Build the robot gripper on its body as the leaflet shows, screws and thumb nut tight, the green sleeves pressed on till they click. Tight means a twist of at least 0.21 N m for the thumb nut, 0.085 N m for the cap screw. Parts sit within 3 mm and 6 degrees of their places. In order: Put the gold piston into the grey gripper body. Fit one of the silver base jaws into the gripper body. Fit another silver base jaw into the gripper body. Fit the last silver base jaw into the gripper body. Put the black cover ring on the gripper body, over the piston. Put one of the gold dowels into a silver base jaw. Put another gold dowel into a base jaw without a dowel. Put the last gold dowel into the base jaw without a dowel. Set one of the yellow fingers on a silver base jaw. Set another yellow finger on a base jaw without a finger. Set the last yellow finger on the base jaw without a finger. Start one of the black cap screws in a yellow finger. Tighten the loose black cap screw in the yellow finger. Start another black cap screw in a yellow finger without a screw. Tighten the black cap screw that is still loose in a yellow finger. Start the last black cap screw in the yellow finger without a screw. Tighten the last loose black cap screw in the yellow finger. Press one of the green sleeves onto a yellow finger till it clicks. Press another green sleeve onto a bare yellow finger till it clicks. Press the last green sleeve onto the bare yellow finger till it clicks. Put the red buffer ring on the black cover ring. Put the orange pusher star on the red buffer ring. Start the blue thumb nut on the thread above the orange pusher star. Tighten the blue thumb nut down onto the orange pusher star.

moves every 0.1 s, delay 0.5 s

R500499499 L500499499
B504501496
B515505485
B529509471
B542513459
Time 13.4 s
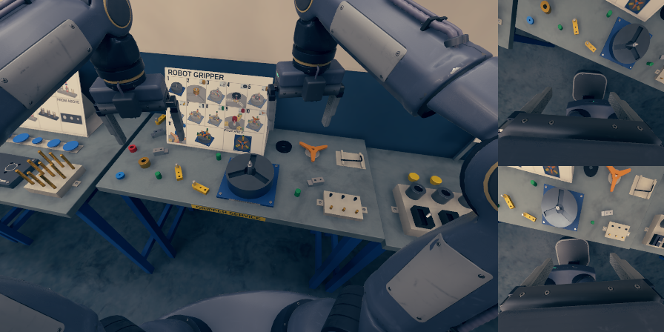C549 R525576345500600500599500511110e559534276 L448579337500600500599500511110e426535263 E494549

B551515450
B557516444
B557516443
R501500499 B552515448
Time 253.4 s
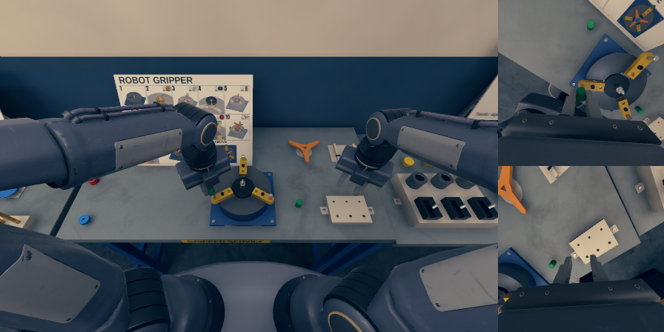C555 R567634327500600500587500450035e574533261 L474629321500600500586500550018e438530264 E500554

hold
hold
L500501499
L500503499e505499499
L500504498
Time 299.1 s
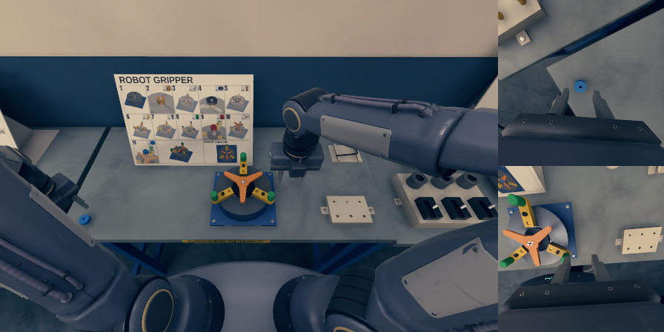C555 R527624326500600500600500501040e564531267 L376649313500600500550500587045e423537280 E500554

R550490499 L500508499
R549491499 L500515498
R538499499 L500518498
R525506499 L499517499
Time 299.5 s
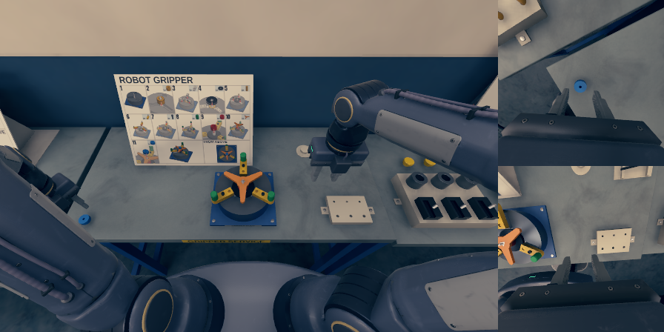C555 R549619326499600500600501501040e575533258 L376649313500600500550500587045e423537280 E500554

R512508499 L499515499
R504506499 L500513499
L501507499
R500500499
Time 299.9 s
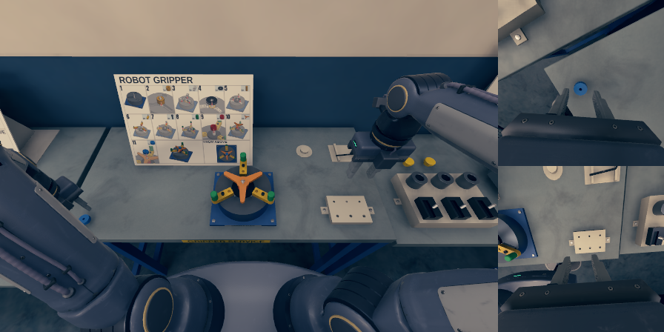C555 R570616326499600500600501501040e580535252 L375654312500600500550500587045e422539282 E500554

hold
L500499499500500500460
L500499499500500500460
L500500499500500500460
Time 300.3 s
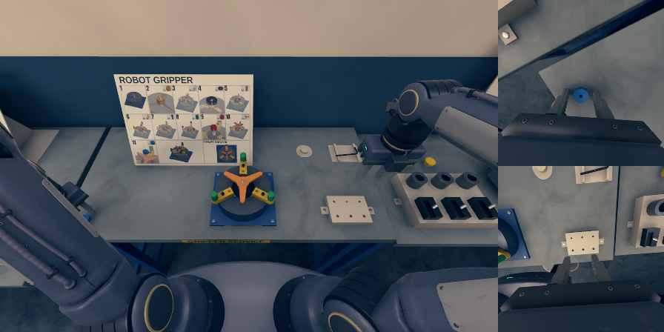C555 R575619326500600500600500501040e580534252 L375660312500600500550500587045e420542287 E500554

L500500499500500500460
L500499499500500500470
hold
hold
hold
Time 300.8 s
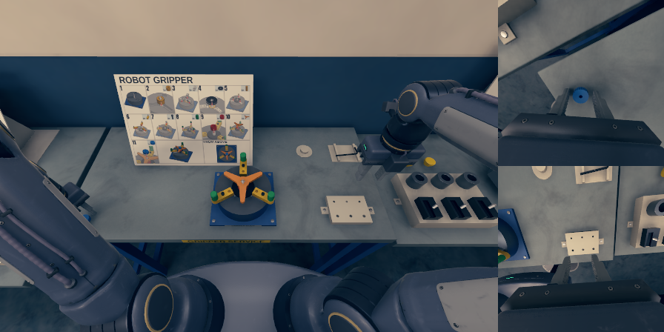C555 R575619326500600500600500501040e580534252 L375660312500600500550500587037e419542287 E500554

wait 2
L509488500
L520477502
L535476505
L547481507
L553485508
L554485507
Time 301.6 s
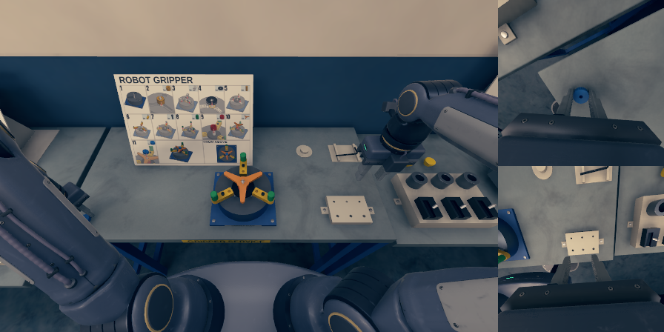C555 R575619326500600500600500501040e580534252 L375660312500600500550500587029e419542288 E500554

L554485507e512491475
L553486507
L554486508
L554485508
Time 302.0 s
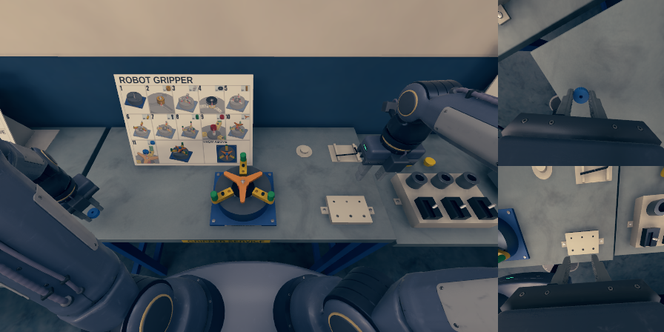C555 R574619326500600500600500501040e580534252 L388652315500600500550500587029e427535278 E500554

L553485508
L554485508
L552486507
L554485508
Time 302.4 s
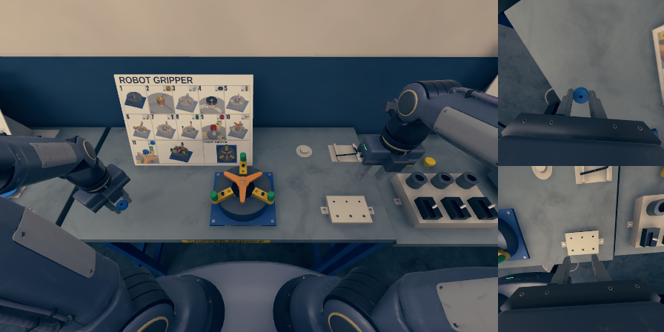C555 R574619326500600500600500501040e580534252 L411646318499600500550500587029e432532267 E500554

L554485508e527498501
L553486508e530499502
L552486508e529500502
L554485508e530501503
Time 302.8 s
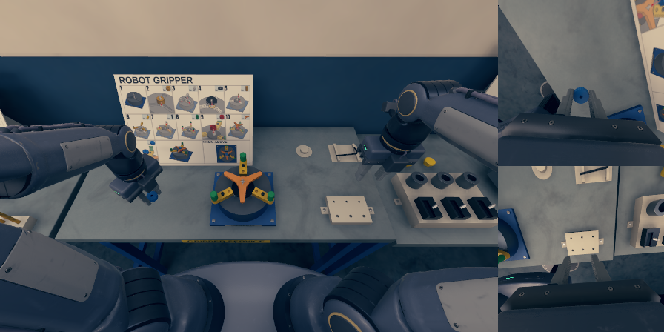C555 R574619326500600500600500501040e580534252 L433640322499600500550501587029e436530263 E500554

L552486507
L552486507
L552487508
L548491507
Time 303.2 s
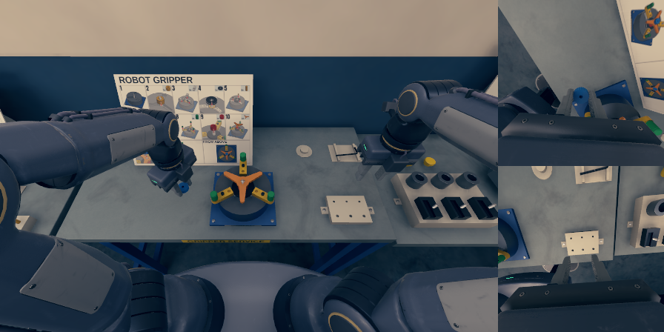C555 R574619326500600500600500501040e580534252 L456634326499600500550501587029e447529263 E500554

L534504505
L518515502
L505515501
L500508500
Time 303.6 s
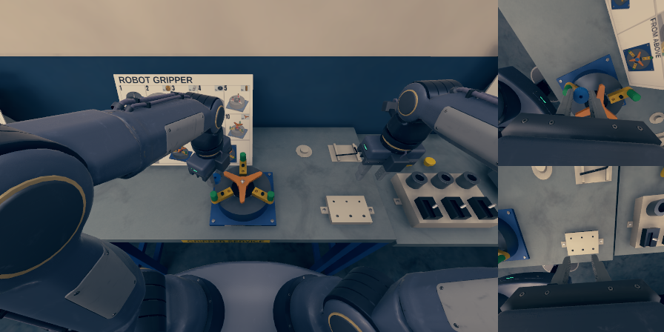C555 R574619326500600500600500501040e580534252 L479627330499600500550501587029e460530265 E500554

hold
hold
hold
hold
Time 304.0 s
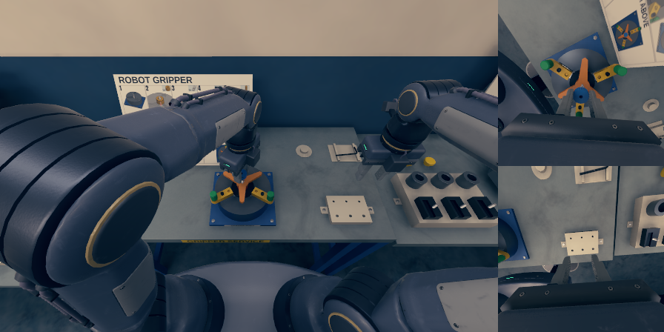C555 R574619326500600500600500501040e580534252 L494629332499600500550501587029e470533268 E500554

hold
L498500499
L497500499
hold
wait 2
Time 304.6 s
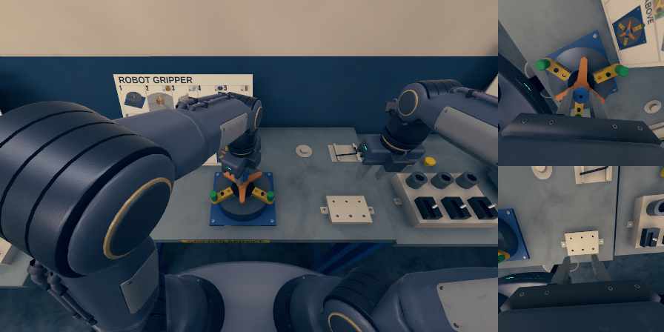C555 R574619326500600500600500501040e580534252 L494631333500600500550500587029e471533269 E500554

L500500498
L500502498
L499504499
L499504499
hold
L499502499
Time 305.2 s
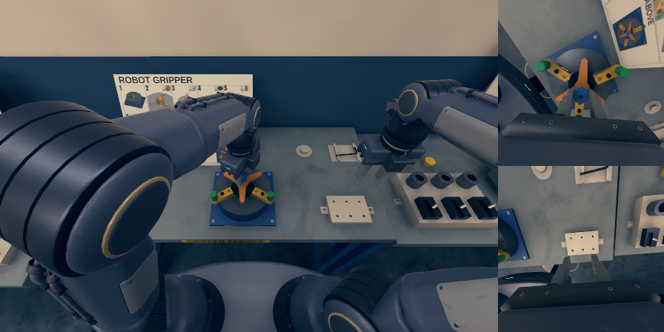C555 R574619326500600500600500501040e580534252 L494631333500600500550500587029e471533269 E500554

L499502499
L499504498
hold
L499501498
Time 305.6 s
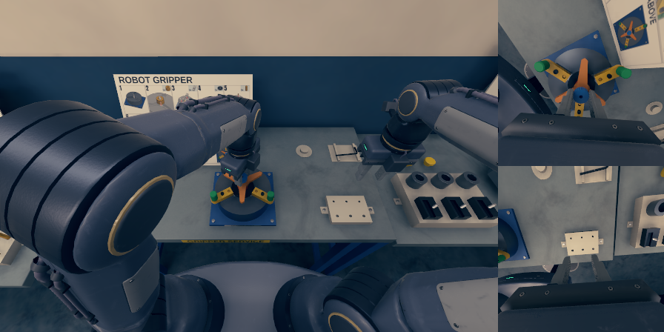C555 R574619326500600500600500501040e580534252 L494632333500600500550500587029e471533269 E500554

hold
hold
hold
L499500498500522500500
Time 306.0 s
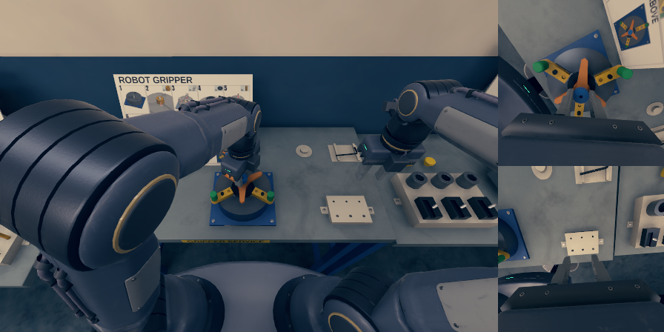C555 R574619326500600500600500501040e580534252 L494634333500600500550500587029e472534270 E500554

L499500498500543500500
L499500498500552500500
L499500498500554500500e484498509
L499500498500555500500
L499500498500555500500
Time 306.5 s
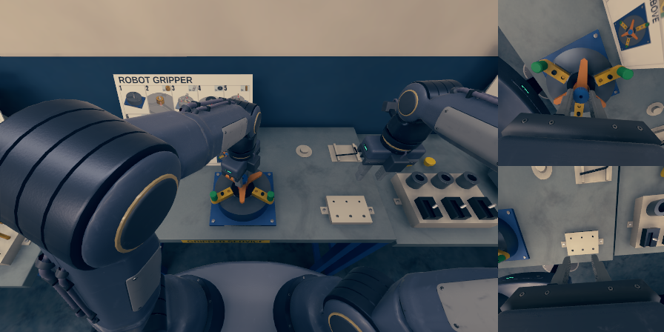C555 R574619326500600500600500501040e580534252 L494634333500600500550500587029e472534270 E500554

L499500498500554501500
L499500498500553501500
L499500498500554500500
L499499498500555501500
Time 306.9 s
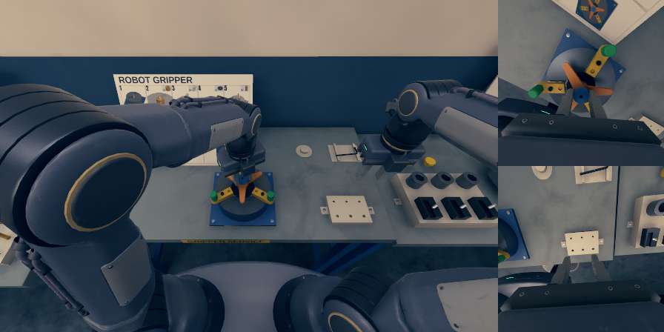C555 R574619326500600500600500501040e580534252 L494634333500600501593500536029e465533273 E500554

L499499498500554501500
L499499498500554500500e490502507
L499499498500553501500
L499499498500553501500
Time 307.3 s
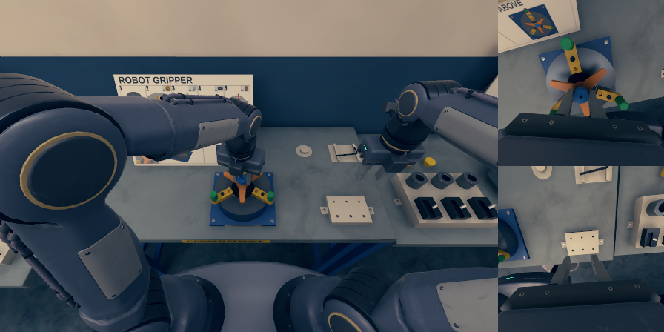C555 R574619326500600500600500501040e580534252 L494634333500600501591500459029e458533277 E500554

L499499498500554500500
L499499498500553500500
L499499498500554500500
L499499498500554500500
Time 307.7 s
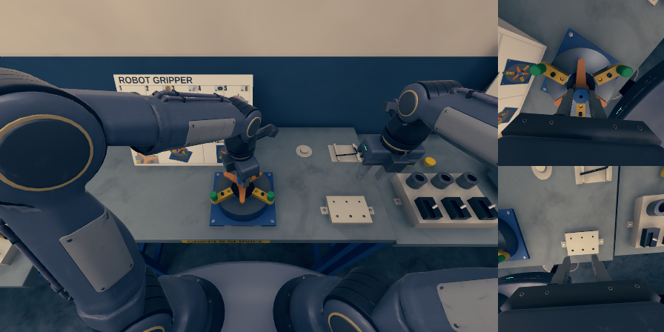C555 R574619326500600500600500501040e580534252 L494634333500600500535500406029e452533281 E500554

L499499498500553500500
L499499498500554500500e493503506
L499499498500554500500
L499499498500550500510
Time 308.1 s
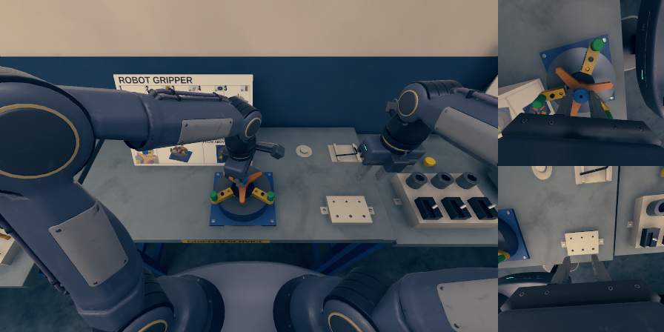C555 R574619325500600500600500501040e580534251 L494634333500600500460500409029e448535284 E500554

L499499498500532500507
L499499498500513500500
hold
L499499499500496500500
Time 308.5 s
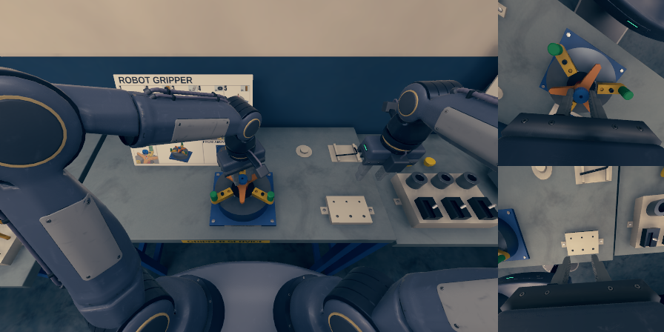C555 R574619325500600500600500501040e580534251 L494634333500600500407500464029e444536287 E500554

L499499499500477500500
L500499499500456500500
L500499499500446500500
L500499499500443500500
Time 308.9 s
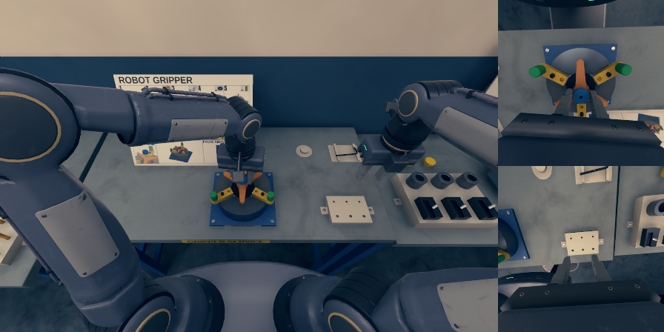C555 R574619326500600500600500501040e580534252 L494634332500600500401500512036e441537289 E500554

L499499499501444500500
L499499499501443500500e513496490
L499500499500443500500
L500500499500444500500
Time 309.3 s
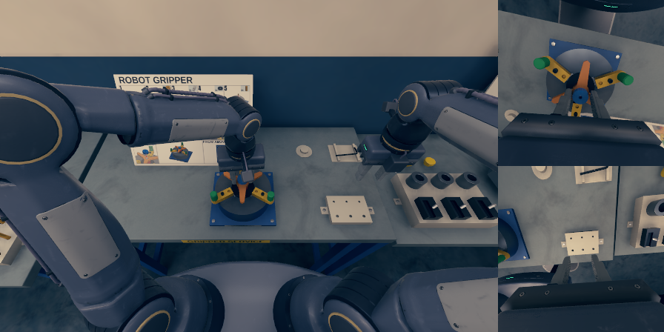C555 R574619326500600500600500501040e580534252 L494634332500600500402500480036e443536288 E500554

L499499500500444500500
L499499499500444500500
L499500499500444500500
L499500499500444500500e515498491
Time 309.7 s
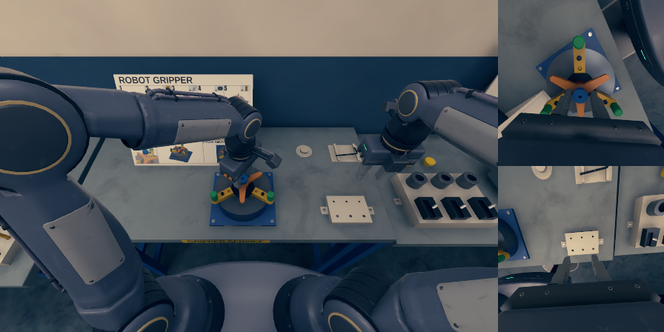C555 R574619326500600500600500501040e580534252 L494634332500600500449500414036e447535284 E500554

L499499499500444500500
L500499499500443500500
L500500499500444500500
L499500499500443500500
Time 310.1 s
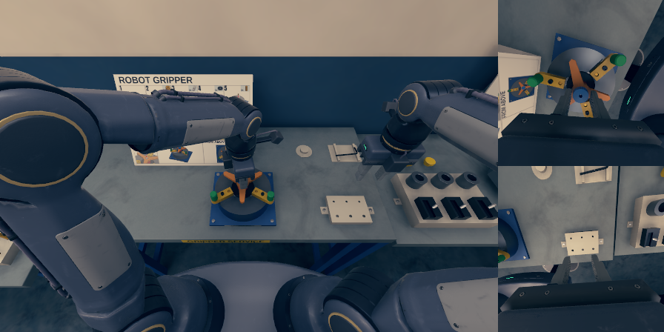C555 R574619326500600500600500501040e580534252 L494634333500600500529500404036e452534281 E500554

L499499499501443500500e518500489
L499499499501444500500
L500500499500444499500
L499500499500444499500
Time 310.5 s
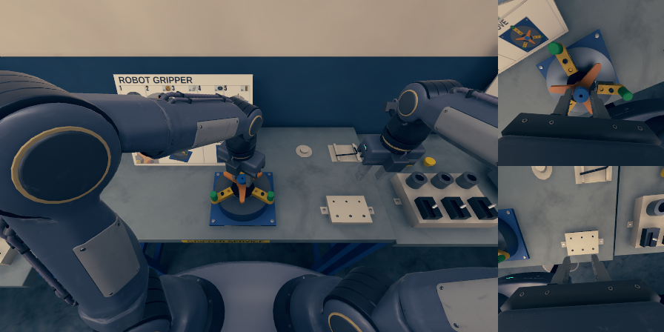C555 R574619326500600500600500501040e580534252 L494634333500600500590500456036e458533278 E500554

L499499499500443500500
L499499498500444500500e525505488
L499500499500444500500
L499500499500445500500
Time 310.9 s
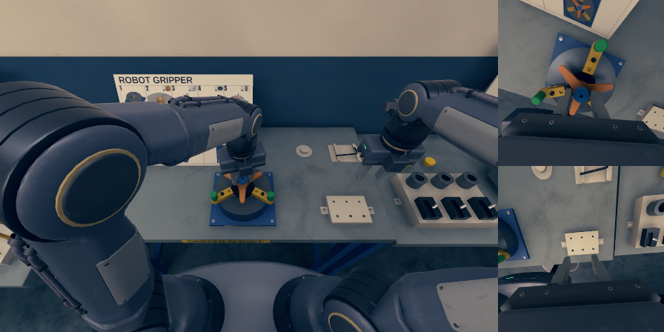C555 R574619326500600500600500501040e580534252 L494634333499600500593500537036e465533273 E500554

L499500499500444500500
L499500499500444500500
L499500499501443500500
L500499499501448500500
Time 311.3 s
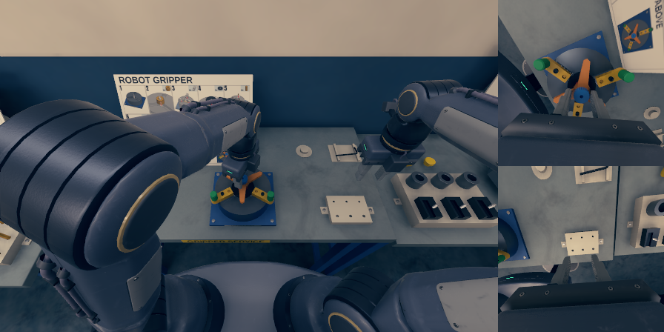C555 R574619326500600500600500501040e580534252 L494634333500600500535500594036e474534269 E500554

L500499499500468500500
L499500499500488500500
L498500499500498500500
L498500499500500500464
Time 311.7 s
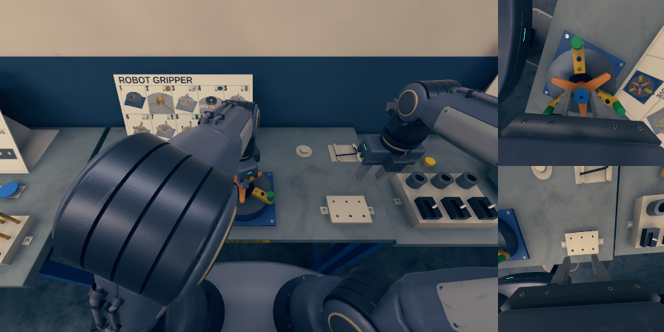C555 R574619326500600500600500501040e580534252 L494634333500600500455500589036e484538265 E500554

L499499499
hold
hold
hold
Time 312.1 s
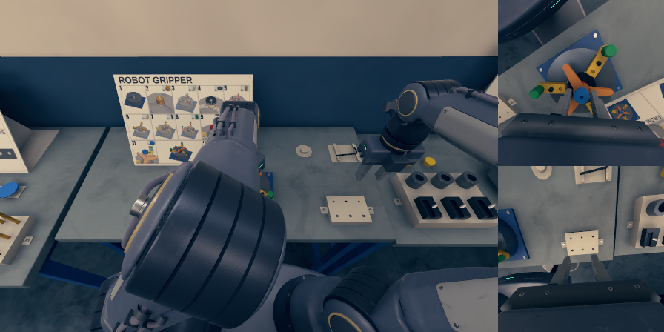C555 R574619326500600500600500501040e580534252 L494634333500600500417500556036e491541262 E500554

hold
hold
hold
L500499498
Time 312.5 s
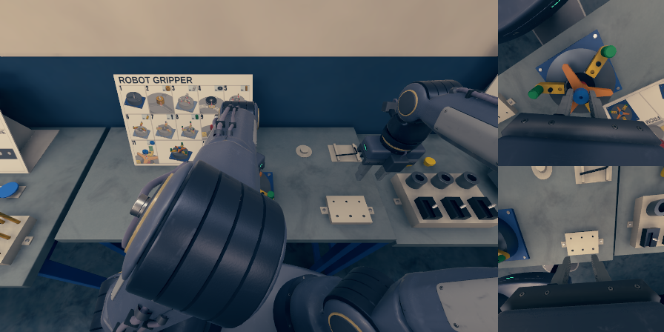C555 R574619326500600500600500501040e580534252 L494634333500600500417500556029e491541262 E500554

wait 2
L500499498500523500500
L500499498500546500500
L500499498500556500500
L500499498500557500500
L500499498500557500500e476491509
L500499498500557500500
L501499497500557500500
L501499497500556500500
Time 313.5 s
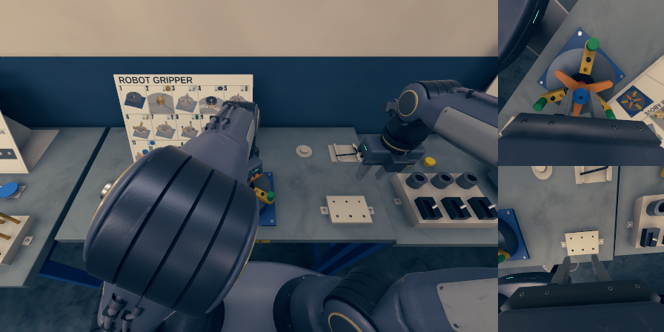C555 R574619326500600500600500501040e580534252 L494634333500600500448500585029e487539264 E500554

L501499497499557500500
L500499497499558500500
L500499496499556500500
L500499496499558500500
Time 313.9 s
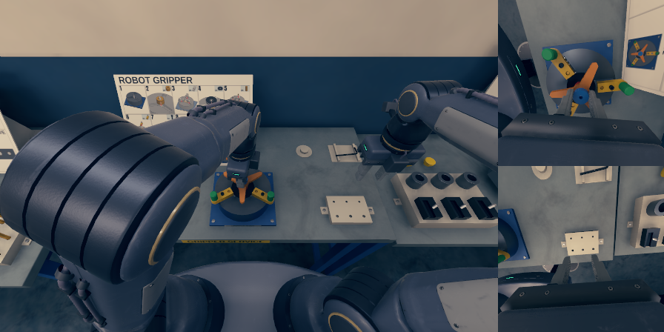C555 R574619326500600500600500501040e580534252 L494635333500600500528500596029e476535268 E500554

L500499496499557500500e485500509
L500499496499556500500
L499499496499556501500
L499499496499558501500
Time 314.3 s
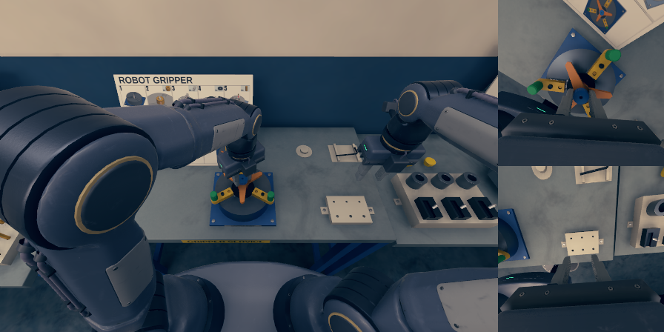C555 R574619325500600500600500501040e580534251 L494635333500600501589500545029e467533272 E500554

L499499496499557501500
L499499496499557501500
L499499497500557501500
L499499497500558501500
